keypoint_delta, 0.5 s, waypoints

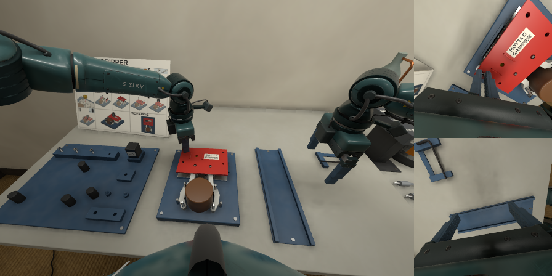R 311 342 287, 0 100 0, -9 0 -100, 110. L -72 388 385, 0 100 0, 28 0 -96, 8. Base. Head 0 42. Camera 1279, 0 67 74, 100 0 0

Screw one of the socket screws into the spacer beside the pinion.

R500500500 L500499501489500506510500493 B500500500 E499500
